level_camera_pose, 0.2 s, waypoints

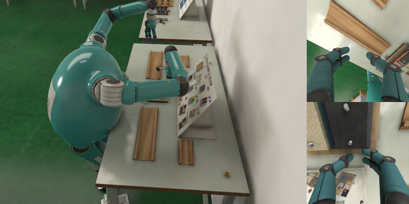R 107 932 1283, 1 100 1, 7 -1 100, 21, tips 0 -20 146, 12 18 147, -12 18 146. L -8 770 1578, 0 100 0, 44 0 -90, 40, tips 0 29 145, 12 -28 146, -12 -28 146. Base. Camera 1813, 1 64 77, 100 -1 0
R527733571501600501507499600021t500500500i500500500m500500500 L498693644500600500544500410040t500500500i500500500m500500500 B500500500

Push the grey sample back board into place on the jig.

R526733571500600501507499600021t500499500m500501500
